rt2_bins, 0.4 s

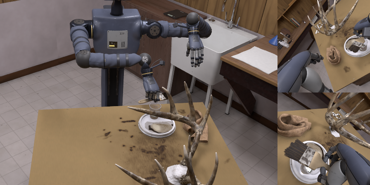R 537 147 1049, -1 0 -100, 96 28 -1, 5, tips 18 32 106, 19 60 108, 6 45 63, -10 43 56, -22 42 51. L 401 374 1218, 0 0 -100, -100 0 0, 96, tips 15 12 123, 21 -106 124, 4 -106 125, -13 -107 122, -28 -104 102. Camera 1939 -231 2068, -81 17 -56, 17 98 6

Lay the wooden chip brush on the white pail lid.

0 190 123 117 127 129 169 255 128 128 128 128 128 128 128 128 128 128 128 128 128 128 128 128 128 128 128 128 128 0 128 128 128 128 128 128 128 128 128 128 128 128 128 128 128
